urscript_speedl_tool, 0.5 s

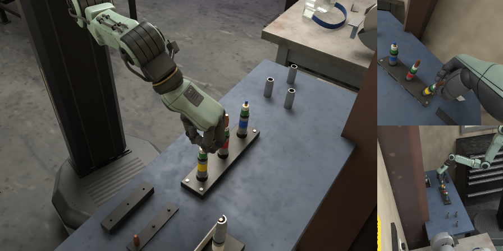R 28 612 573, 0 100 0, 89 0 -45, 14, tips 20 40 148, 31 73 150, 8 73 150, -13 49 80. Base. Camera 767, 0 70 71, 100 0 0

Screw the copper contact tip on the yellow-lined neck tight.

speedl(in_tool([-0.005, 0.001, -0.002, 0.01, -0.01, -1.46]), a=5)
rq_move(226)
set_thumb([0.000, 0.000, 0.000])
set_index([0.000, 0.000, 0.000])
set_middle([0.000, 0.000, 0.000])
set_ring([0.000, 0.000, 0.000])
set_base([0.000, 0.000, 0.000])
